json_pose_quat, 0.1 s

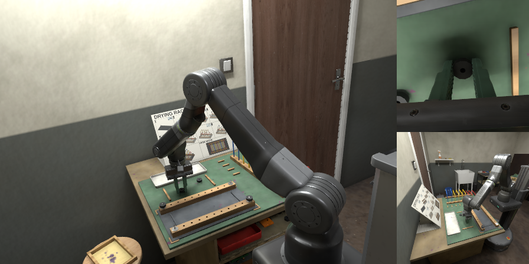R 622 179 25, 0 0 -100, 12 99 0, 23. Base. Camera -362 469 690, 86 -35 -37, -41 -91 -10
{"arm": {"position": [0.622, 0.179, 0.025], "rotation": [0.001, -0.060, -0.998, -0.001], "gripper": 0.023}, "base": [0.000, 0.000, 0.000]}

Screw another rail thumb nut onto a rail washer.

{"arm": {"position": [0.620, 0.179, 0.030], "rotation": [0.001, -0.052, -0.999, 0.000], "gripper": 0.000}}
